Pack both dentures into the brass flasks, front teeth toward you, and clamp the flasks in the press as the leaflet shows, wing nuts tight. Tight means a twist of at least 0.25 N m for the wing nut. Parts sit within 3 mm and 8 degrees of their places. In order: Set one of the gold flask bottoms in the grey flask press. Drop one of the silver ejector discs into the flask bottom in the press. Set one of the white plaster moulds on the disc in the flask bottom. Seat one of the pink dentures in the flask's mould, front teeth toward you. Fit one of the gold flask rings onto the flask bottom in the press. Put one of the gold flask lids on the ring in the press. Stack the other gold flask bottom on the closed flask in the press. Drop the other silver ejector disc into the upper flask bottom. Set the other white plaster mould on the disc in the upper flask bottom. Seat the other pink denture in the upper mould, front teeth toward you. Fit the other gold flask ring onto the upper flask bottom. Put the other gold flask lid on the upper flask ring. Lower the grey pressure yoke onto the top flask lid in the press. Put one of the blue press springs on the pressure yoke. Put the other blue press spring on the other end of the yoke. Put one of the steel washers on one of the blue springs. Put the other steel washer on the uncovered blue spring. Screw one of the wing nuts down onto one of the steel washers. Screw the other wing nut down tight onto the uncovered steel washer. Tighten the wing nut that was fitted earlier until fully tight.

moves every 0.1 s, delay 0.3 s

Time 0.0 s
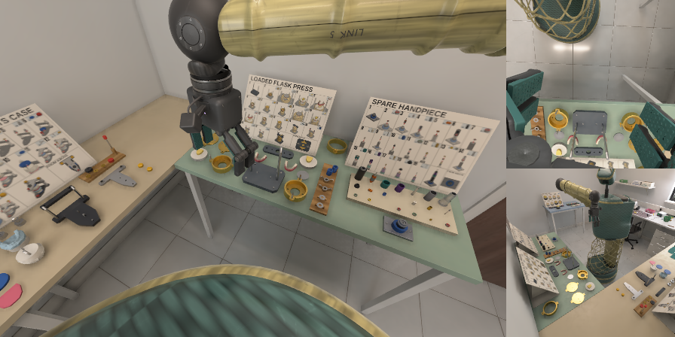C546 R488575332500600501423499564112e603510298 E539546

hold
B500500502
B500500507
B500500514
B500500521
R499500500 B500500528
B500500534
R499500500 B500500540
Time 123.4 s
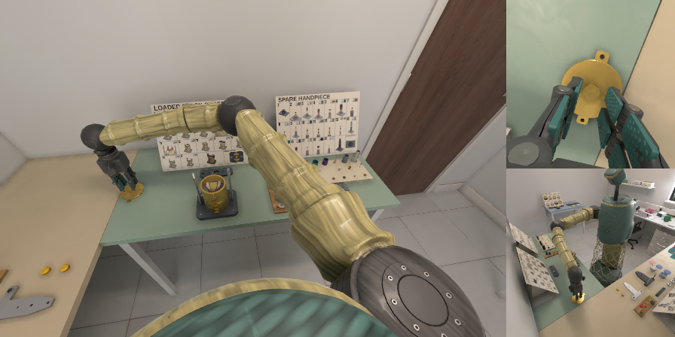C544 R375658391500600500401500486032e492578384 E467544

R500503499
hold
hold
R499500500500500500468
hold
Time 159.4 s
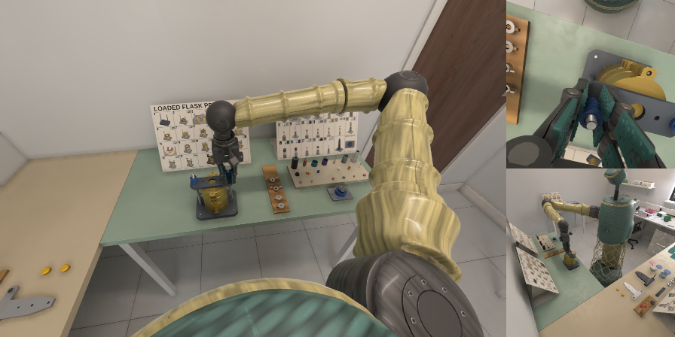C544 R483629375499600501401500486017e602561383 E467544

R499496499
R499486499
R499476499
R500474499
R500480499
R500488500
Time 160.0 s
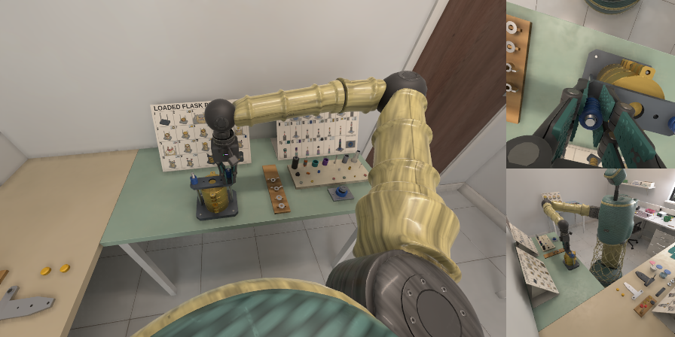C544 R483627374500600501401501486017e602560382 E467544

hold
hold
hold
R499502500
R499505500
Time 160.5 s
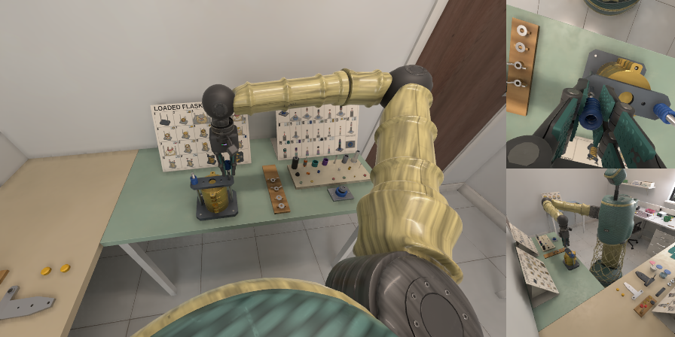C544 R483619374500600501401500486017e602557382 E467544

R500507500
R500509500
R500514499
R499518499
R499520500
R499519500
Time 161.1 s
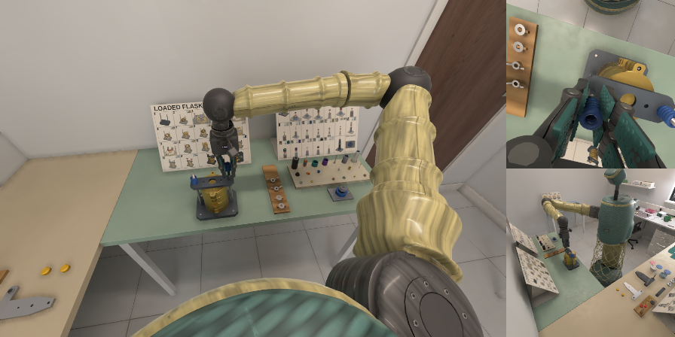C544 R483622374500600501401501486017e602558382 E467544

R500515499e499508501
R500513499e498507501
Re497507502
hold
hold
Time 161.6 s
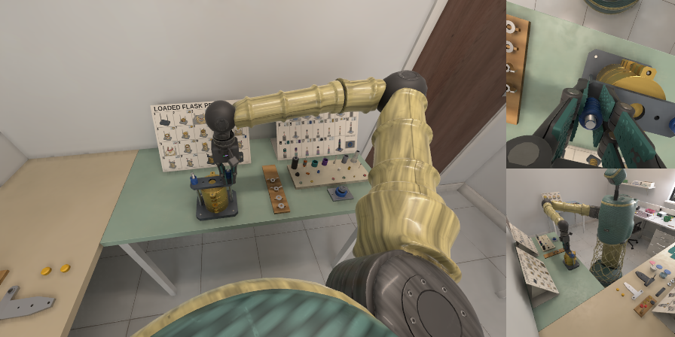C544 R483629375500600501401500486017e601561383 E467544

hold
R500505499
R499495499
R499485499
R500476499
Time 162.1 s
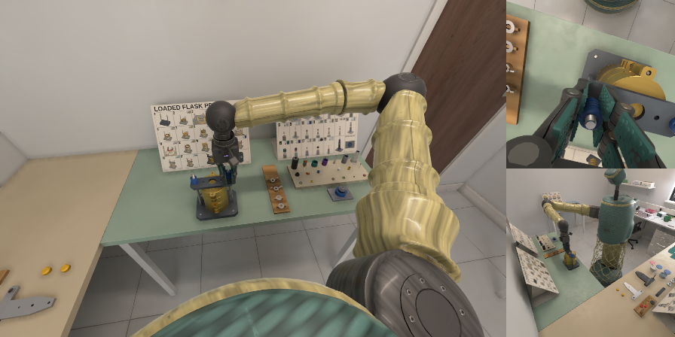C544 R483630375500600501401500486017e602562383 E467544

R500475499
R500480499
R500488500
hold
hold
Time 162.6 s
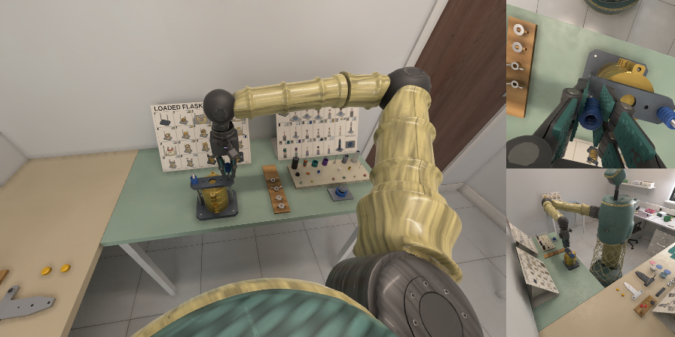C544 R483620374500600501401500486017e602557382 E467544

hold
R499502499
R499505499501500500500
R500508499
R500510499
R500514499
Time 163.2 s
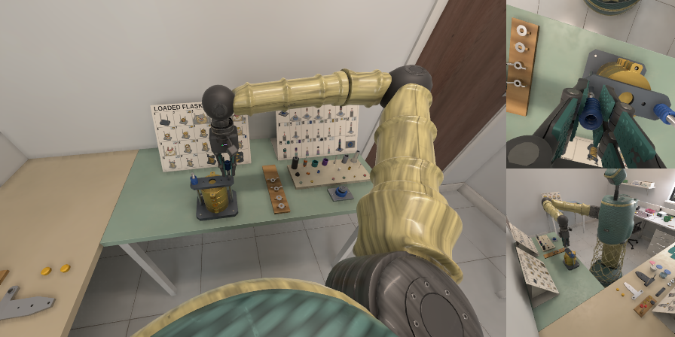C544 R483619374500600501401501486017e602557382 E467544

R500518499
R500520499
R499519499e498510502
R499516499
R500513499
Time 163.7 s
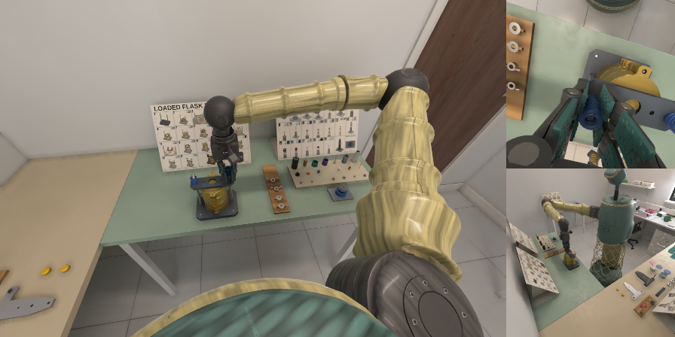C544 R483628374501600502401501486017e601560383 E467544

R499514499501500499500
hold
hold
R499505499
R499496499
R499486499
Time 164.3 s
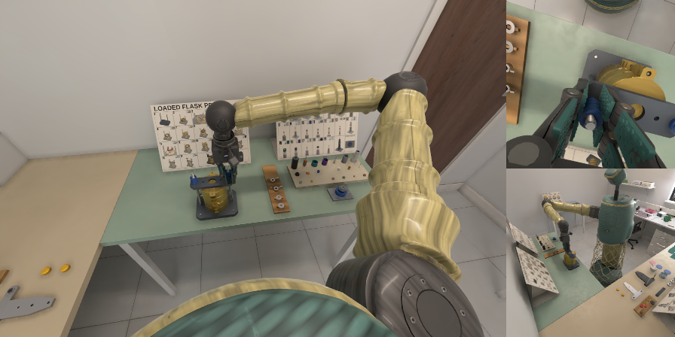C544 R483629375499600501401500486017e601561383 E467544

R499476499
R500475499
R500479500
R500488500
hold
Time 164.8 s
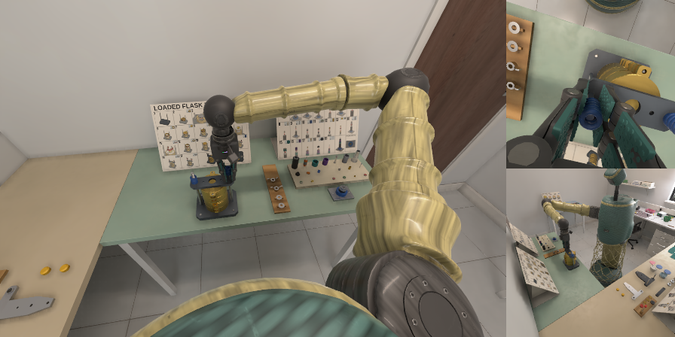C544 R483624374500600502401500486017e601558382 E467544

hold
hold
R499502499
R498504499
R499507500
R499510500e499508502
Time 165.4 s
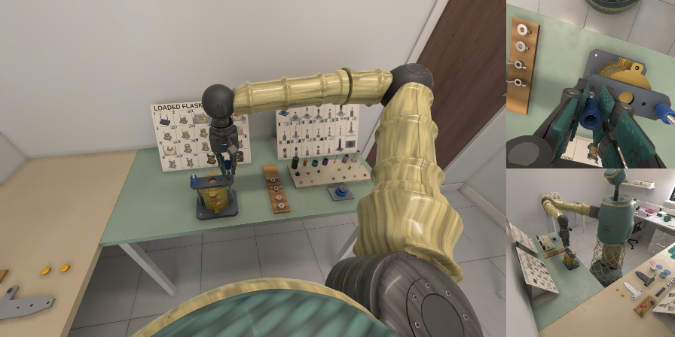C544 R483618374500600502401501486017e602556382 E467544

R500514499
R499519499
R499520499
R499519499
R499515499
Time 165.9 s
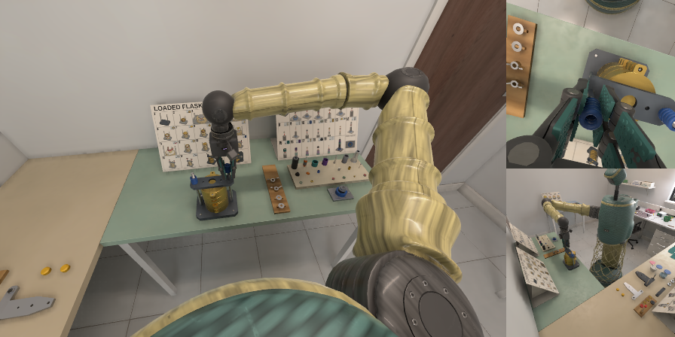C544 R483623374501600502401501486017e601559382 E467544

R499513499
R499514499
hold
hold
R499505499
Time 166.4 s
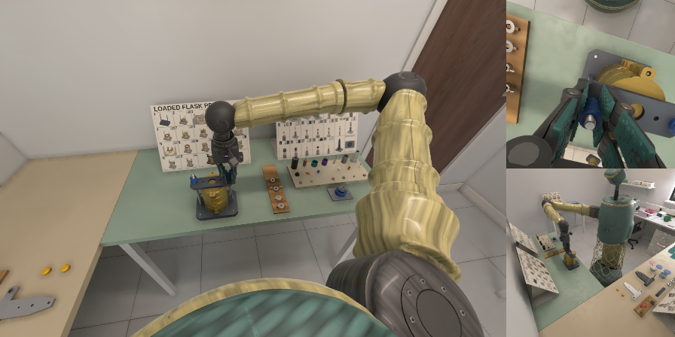C544 R482630375500600501401500486017e601561383 E467544

R499496499
R499486499
R499476499
R500475499
R500479500
R500488500
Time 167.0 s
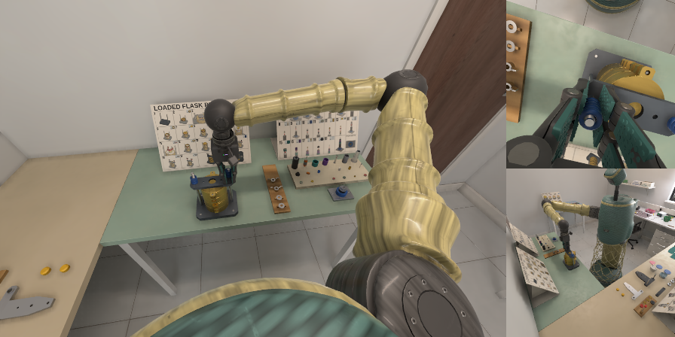C544 R483627374500600502401501486017e601560382 E467544

hold
R500499499
Re500502500
hold
hold
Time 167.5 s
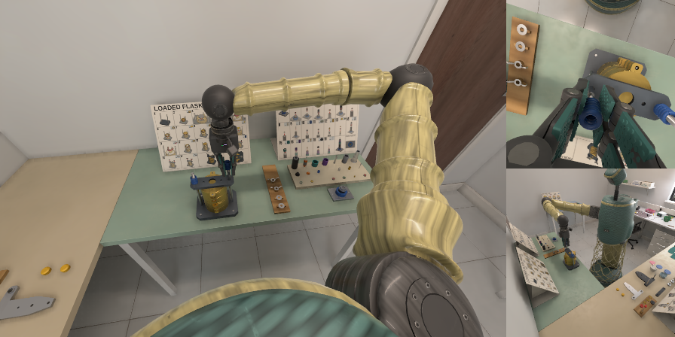C544 R483619374500600502401501486017e602556382 E467544

R500502500501500499500
R500505500
R500507500500500499500
R500509500
R500515499
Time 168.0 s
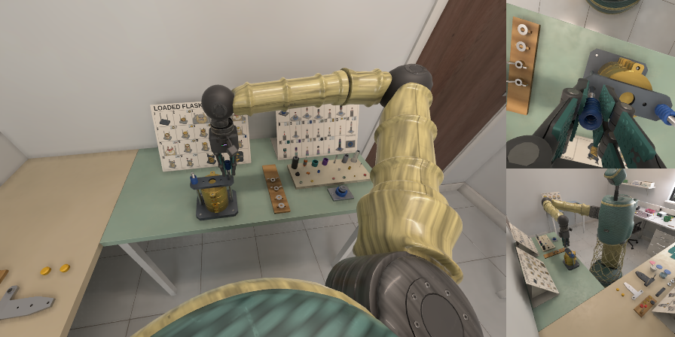C544 R483619374501600503401502486017e601557382 E467544

R500519499
R500520500
R500519500
R500516499e499510502
R500514499
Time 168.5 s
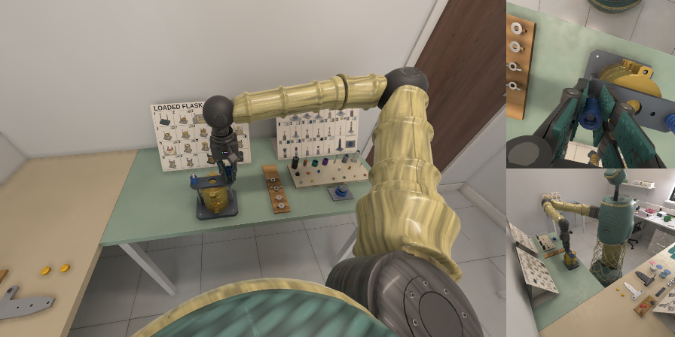C544 R483627374502600502401502486017e601559383 E467544

hold
hold
R499505499
R499496499
R499486499
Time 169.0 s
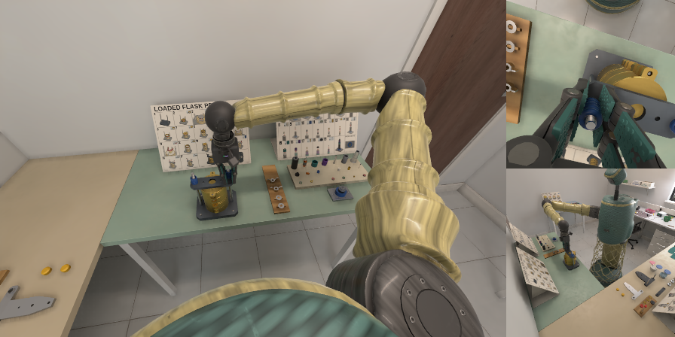C544 R483629375501600501401501486017e601561383 E467544

R499477499
R500475499
R500480500
R500488500
hold
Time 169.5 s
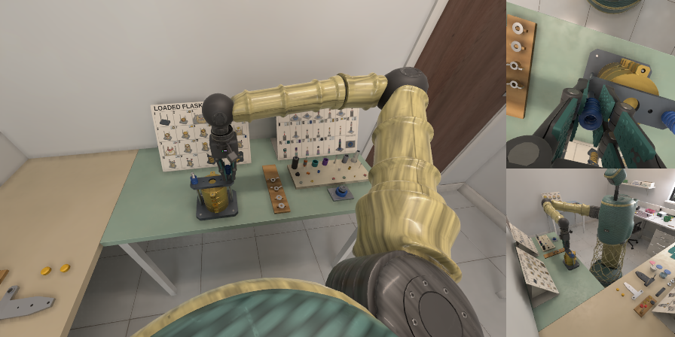C544 R483622374502600502401502486017e601558383 E467544

hold
hold
R499503499501500500500
R499505499
R499508500
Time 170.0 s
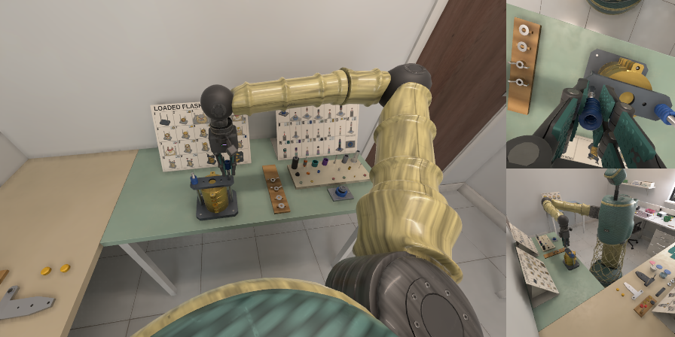C544 R483619374502600502401502486017e601556382 E467544

R500511500
R500515500
R500516499
R499514499
R500510499e500508501
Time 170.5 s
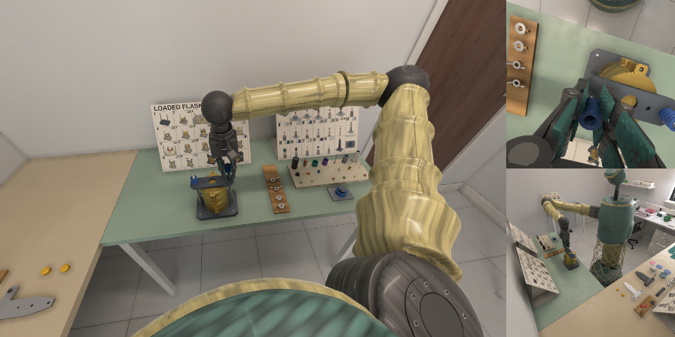C544 R483624374502600503401502486017e601558383 E467544

R499505499
R499502499
hold
hold
R499499499500500500515
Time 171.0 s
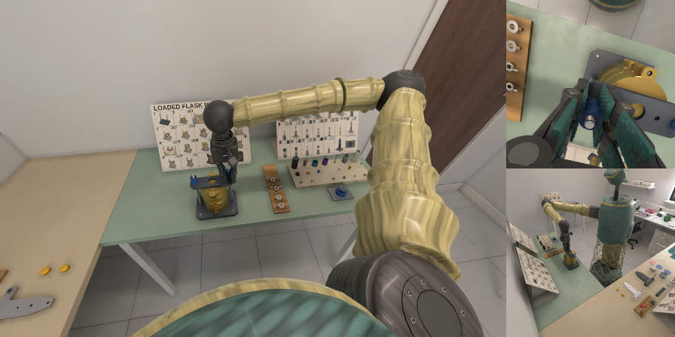C544 R483629374502600503401502486017e600560383 E467544

R499499499500500500505
hold
hold
R500500500500500500507
hold
hold
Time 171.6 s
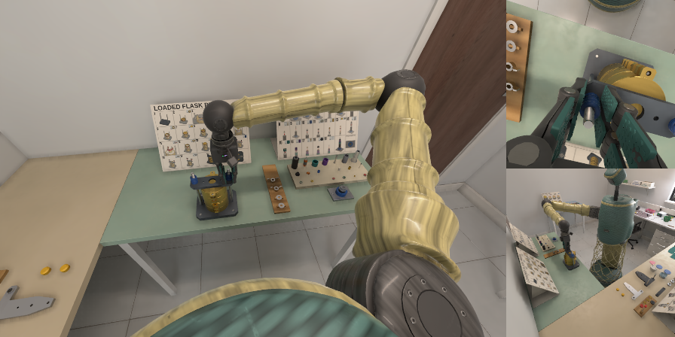C544 R483628374502600503401502486022e600560383 E467544

hold
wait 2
R500490500
R500479500
R500467499
R500462499
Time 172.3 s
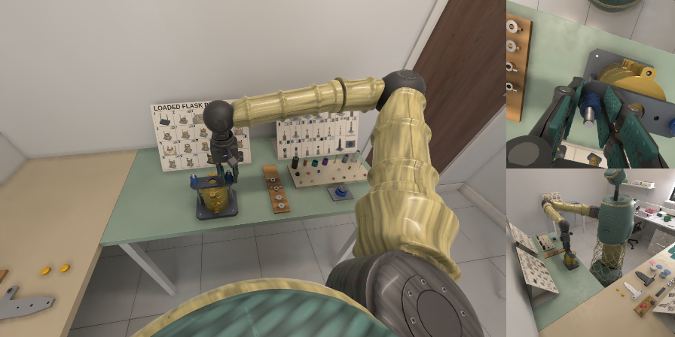C544 R483628374502600503401502486029e600560383 E467544

R506466500
R514476501
R526489501
R536501502
R542514503
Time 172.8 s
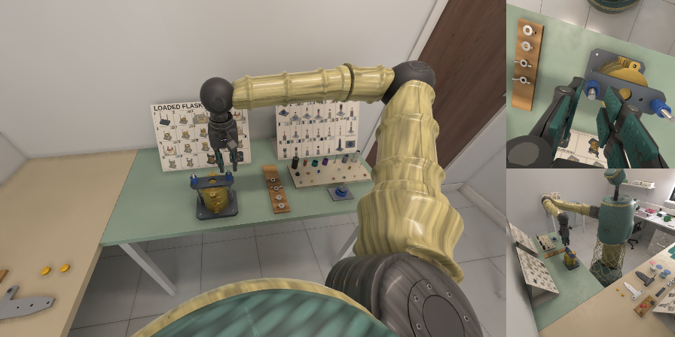C544 R485611374501600503401502486029e605554380 E467544

R543524504500500499503
R539531503
R536535503500500500500
R534537503499500500500
R533539502499500500500
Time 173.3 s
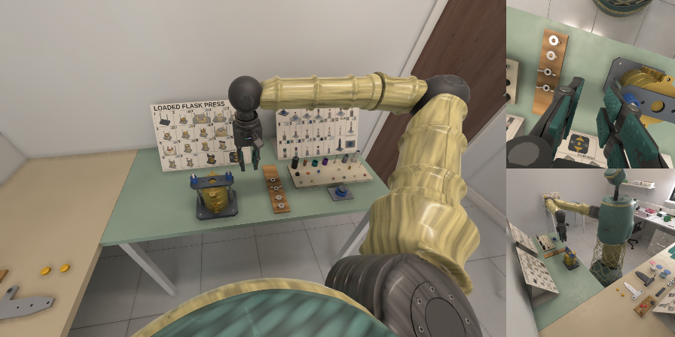C544 R503615376501600503401502486029e621561371 E467544

R531540502499500500500
R529541502499500501500
R525540502
R520539501
R512531501500500500500
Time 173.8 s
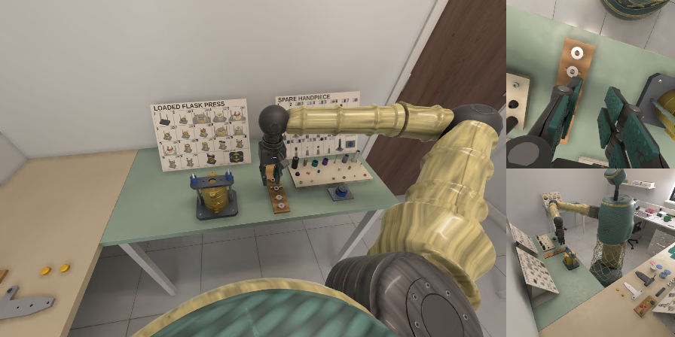C544 R521636377501600501401501486032e639573358 E467544

R505521500
R501510500
R500503500
R500500499
hold
